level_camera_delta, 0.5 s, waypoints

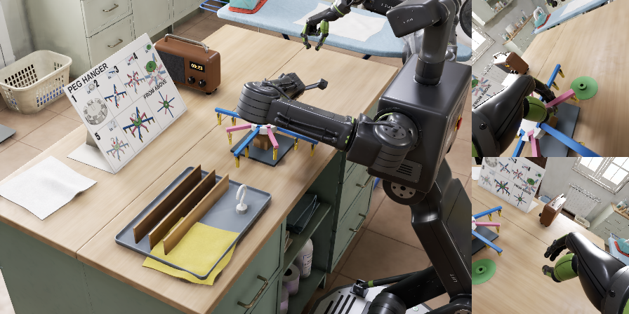R 265 941 1893, -13 97 -22, -92 -3 39, 15, tips 15 31 125, 24 62 125, 6 62 125, -10 41 66, -21 39 59. L 158 1056 1620, 6 99 10, 24 8 -97, 6, tips 16 -37 124, 23 -58 125, 8 -58 125, -10 -43 56, -22 -42 51. Base. Camera 1162, 0 60 80, 100 0 0

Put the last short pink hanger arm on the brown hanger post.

R500500500500500500501t500500500i500500500m500500500r500500500l500500500 L500507500499500500494t503473488i498514494m497515492r500500500l500500500 B500500500
